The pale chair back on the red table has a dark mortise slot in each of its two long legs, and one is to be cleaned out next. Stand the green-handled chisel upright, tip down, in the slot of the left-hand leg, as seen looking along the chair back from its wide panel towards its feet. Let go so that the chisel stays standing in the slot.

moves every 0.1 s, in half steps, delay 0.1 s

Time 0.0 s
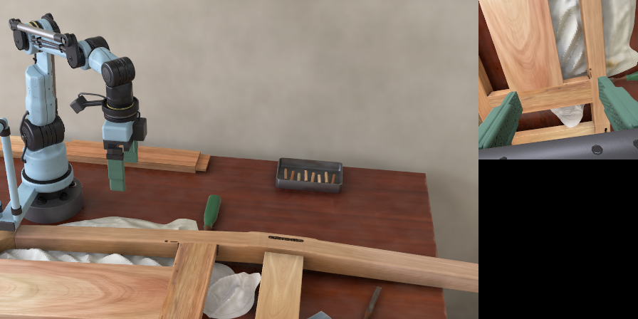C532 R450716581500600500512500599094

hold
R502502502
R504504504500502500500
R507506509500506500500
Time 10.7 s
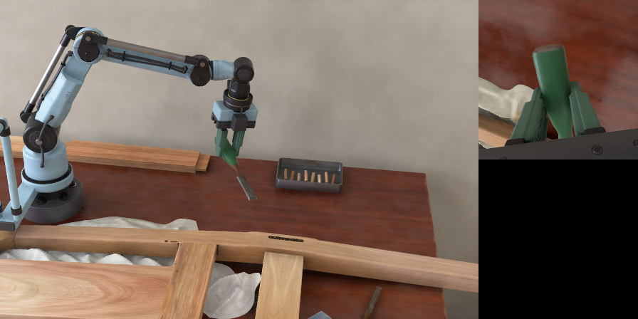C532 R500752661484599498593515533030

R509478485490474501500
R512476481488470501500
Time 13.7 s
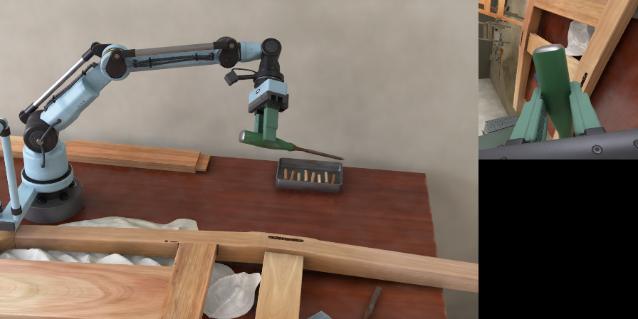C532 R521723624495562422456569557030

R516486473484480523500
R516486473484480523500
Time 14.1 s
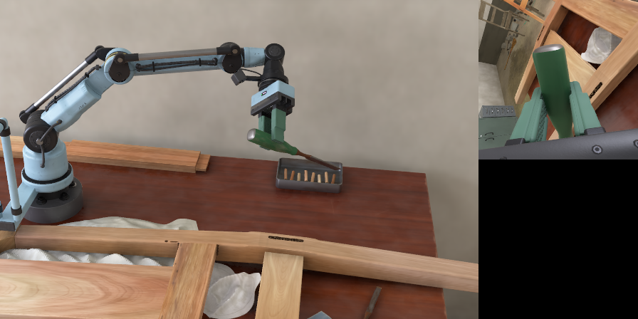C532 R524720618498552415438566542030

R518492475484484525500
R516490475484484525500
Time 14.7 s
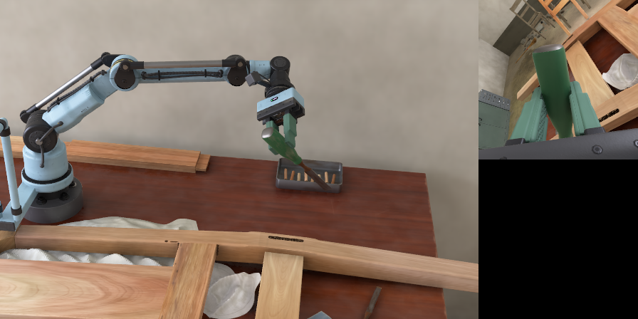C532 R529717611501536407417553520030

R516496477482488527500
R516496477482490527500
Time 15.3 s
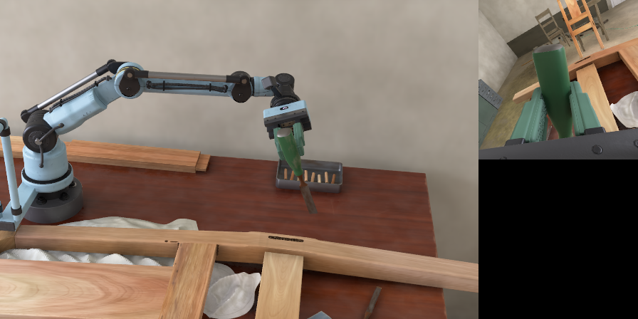C532 R534716604503518402404529502030

R511500483484494523500
R511500487486496521500
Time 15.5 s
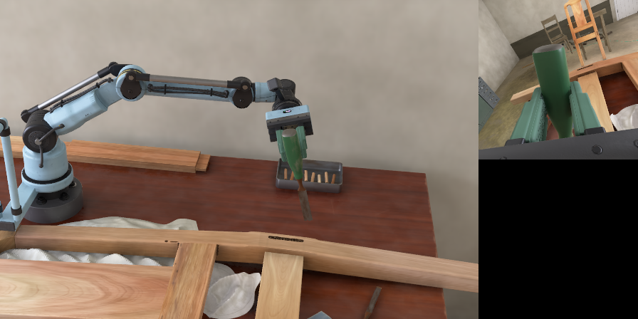C532 R535716602504513401402521498030

R511500489486498519500
R509500489489498515500
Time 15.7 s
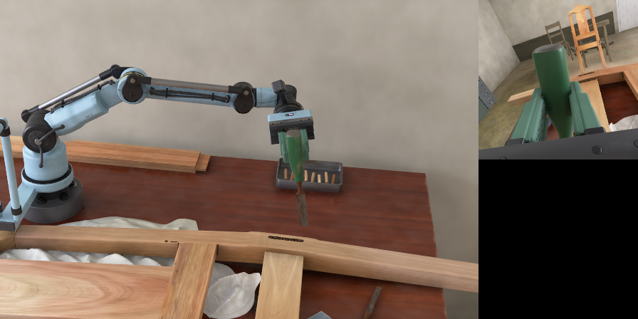C532 R536716601505508400401513496030

R507500491491498513500
R505500492493498511500
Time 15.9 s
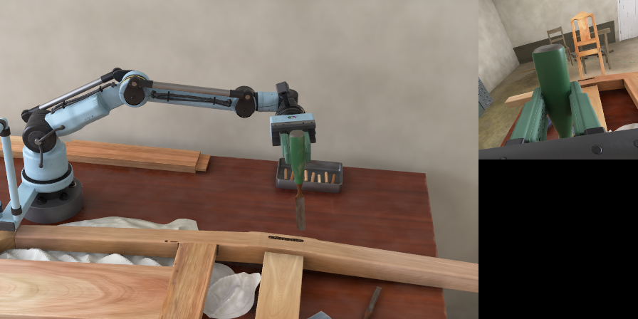C532 R537716600505505400400508495030

R504500494493498511500
R504502494493498507500
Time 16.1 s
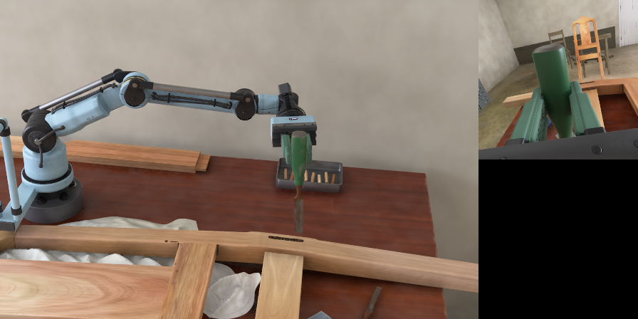C532 R537716599505503400400504495030

R502500496496500506500
hold
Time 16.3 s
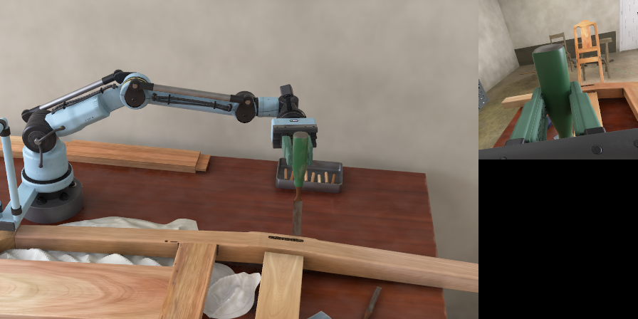C532 R538717598506500400400501494030

hold
hold
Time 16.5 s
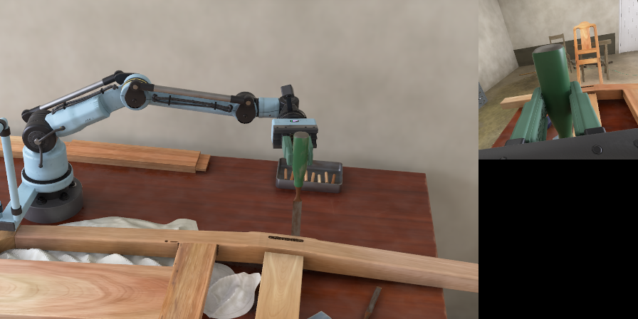C532 R538716598506500400400500494030

R502500500
R502502500
R502504500
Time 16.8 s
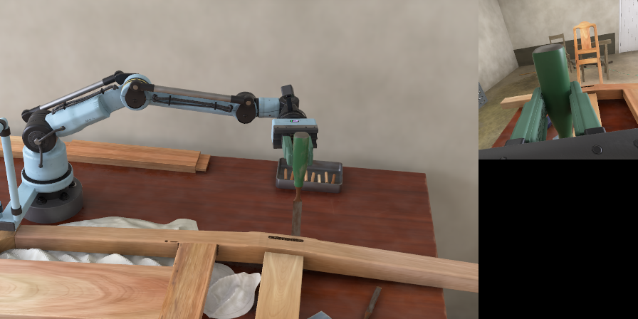C532 R538716598506500400400500494030

R500506500
R502506500500500502500
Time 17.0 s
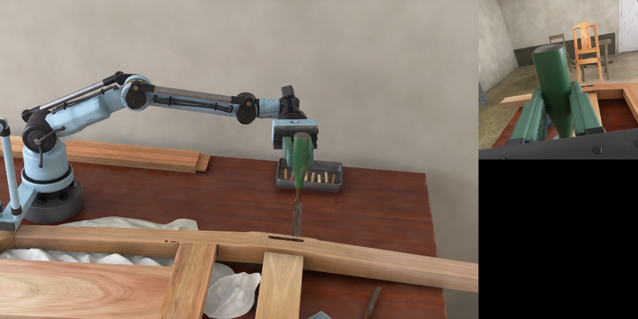C532 R538717598506500400400500494030

R502508498
R504510498500500502500
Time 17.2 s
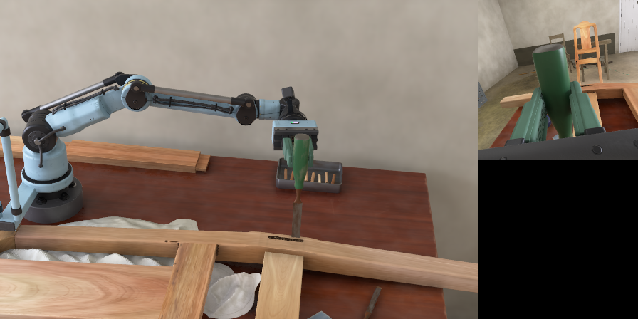C532 R538718598506500400400499494030

R504512498
R504510500500500502500
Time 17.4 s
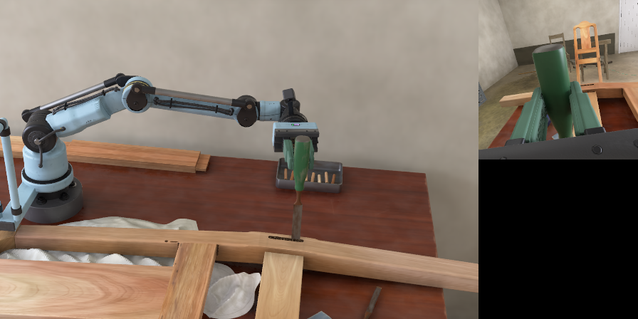C532 R539719598506500400400499494030

R504510502
R504512502500500502500
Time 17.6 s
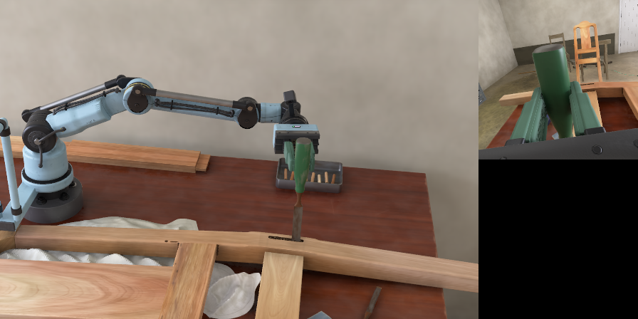C532 R539720598505500400400498495030

R506514500
R506512498500500502500
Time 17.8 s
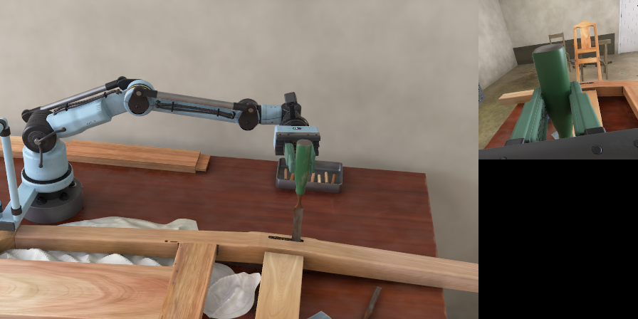C532 R539721598505500400400498495030

R504510500500500502500
R502510500
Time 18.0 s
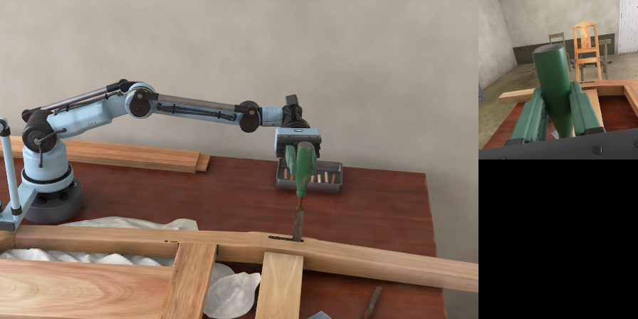C532 R540723598505501400400497495030

R504510500500500502500
R504508500
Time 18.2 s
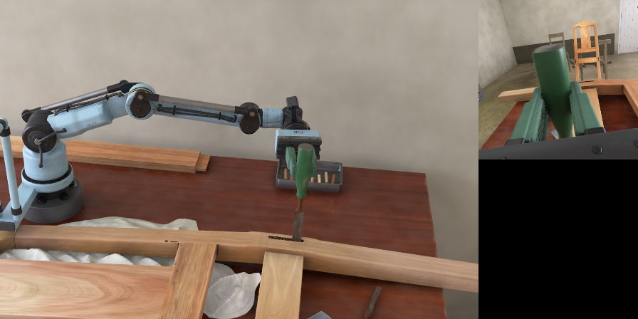C532 R540724598505501400400497495030

R502506500500500502500
R502504500
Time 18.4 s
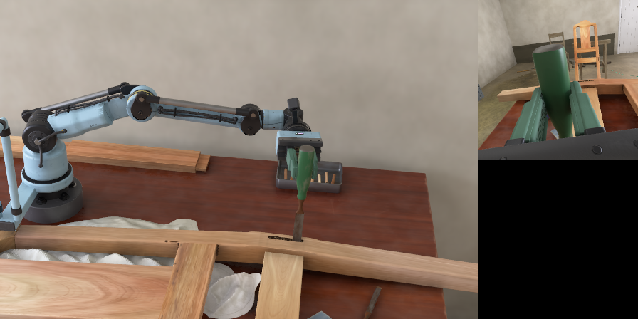C532 R541724598505501400400496495030

hold
R500500500
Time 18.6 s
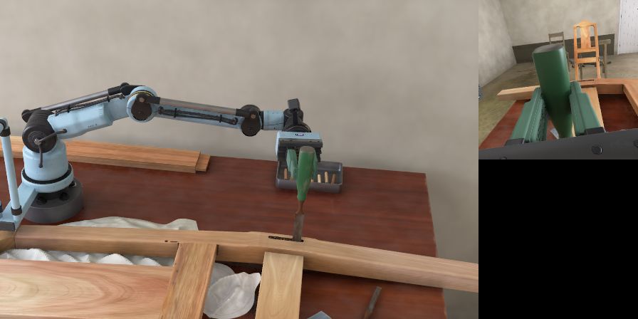C532 R541725598505501400400496495030

hold
R500500500
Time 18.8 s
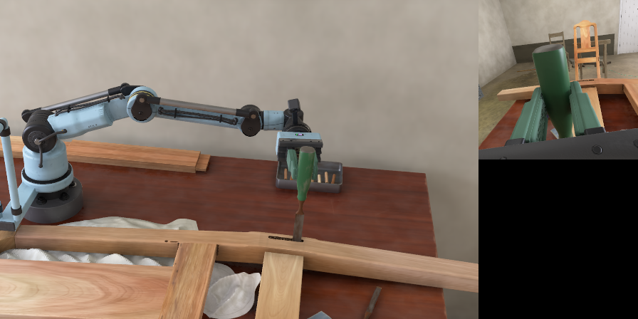C532 R541725598505501400400496495030

hold
hold
R500500500498500500500
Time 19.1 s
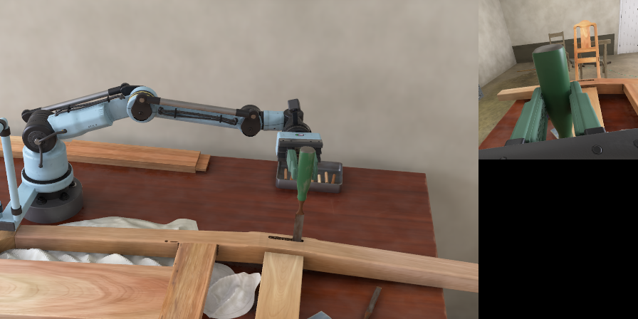C532 R541725598505501400400496495030

R500502502
R500504502
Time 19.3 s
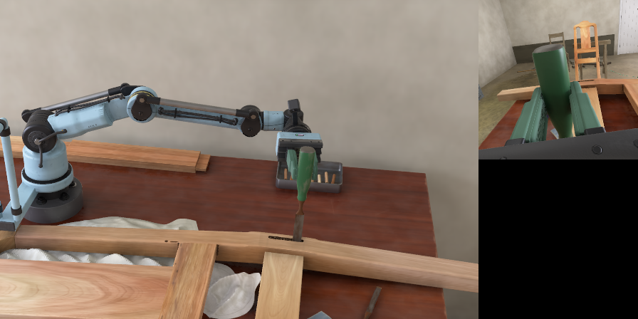C532 R541725598505500400400496495030

hold
R500504500498500500500
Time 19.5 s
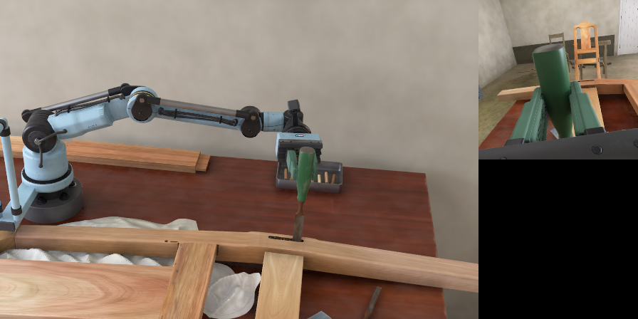C532 R541726598505500400400496495030

R502506502
R502506502498500502500
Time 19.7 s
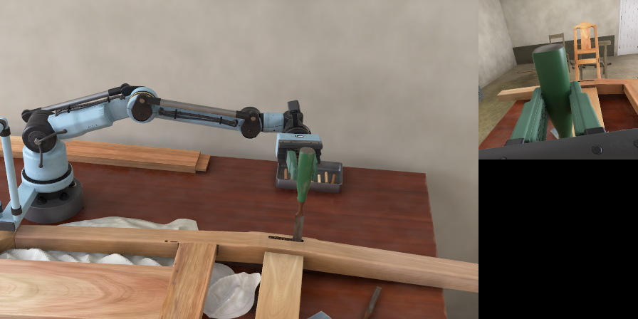C532 R541726598505499400400496495030

hold
R500502500
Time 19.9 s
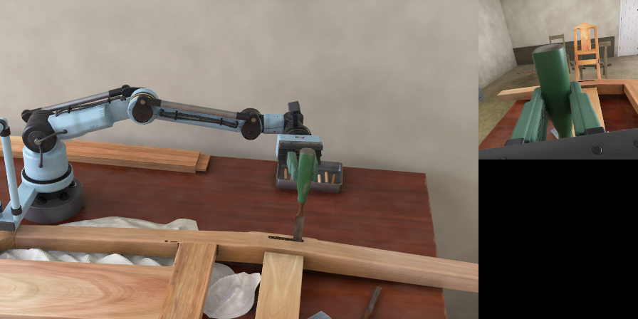C532 R541726599506499400400495495030

R500504500498500500500
hold
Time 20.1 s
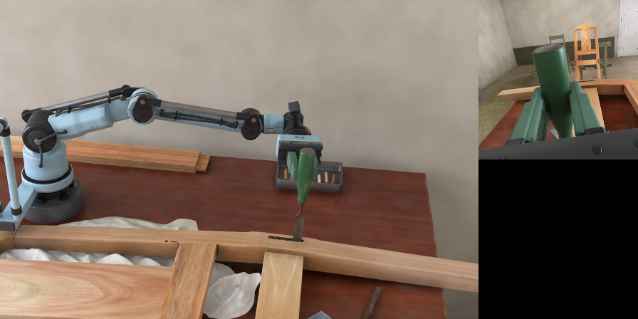C532 R541726599506499400400495495030

hold
hold
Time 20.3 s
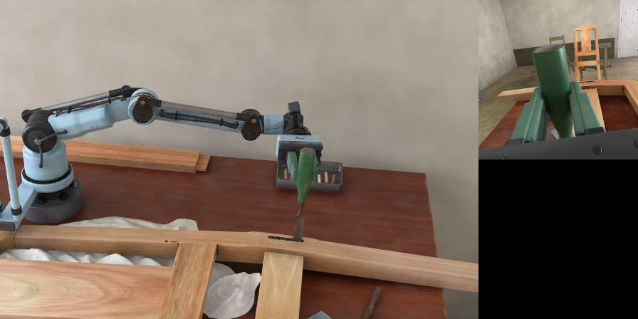C532 R541726599506498400400495495030

R500504500
R502504502
R502506502
R502506502
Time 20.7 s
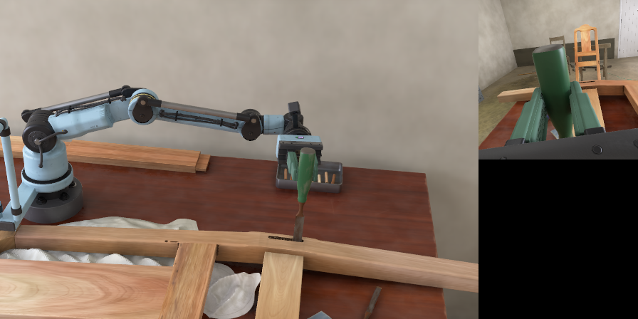C532 R541726599506497400400495495030

R502508500
hold
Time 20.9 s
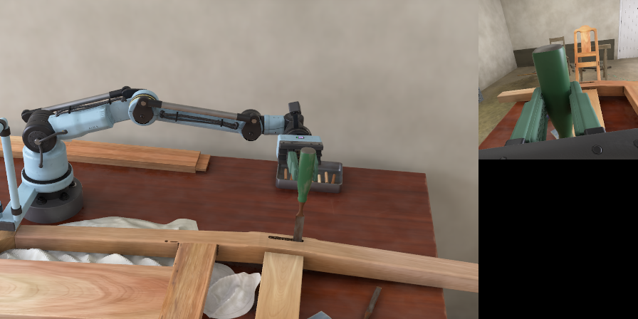C532 R541726599505497400400495495030

hold
hold
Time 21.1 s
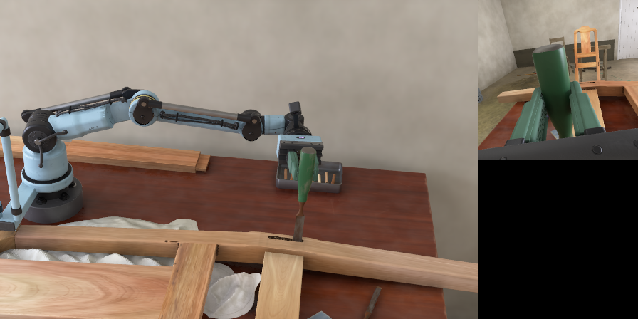C532 R541726599505497400400495495030

hold
R500506500
R500504502
R502502504
R502502504500500500500
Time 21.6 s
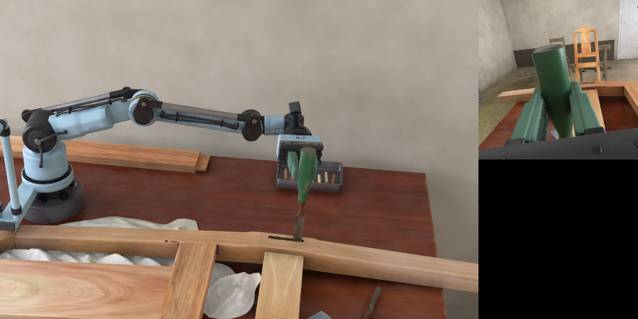C532 R541726600505497400400495495030

R502500504
hold
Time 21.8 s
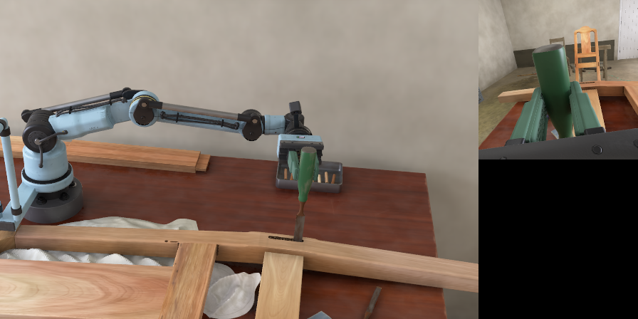C532 R542726600505496400400495495030

hold
R500500500502500500508
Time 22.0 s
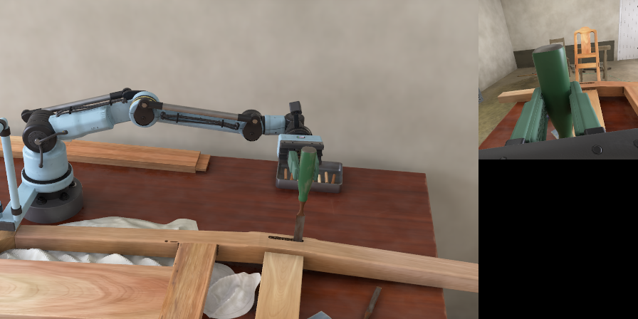C532 R542726600505496400400495495030

hold
R500502500502500500514
hold
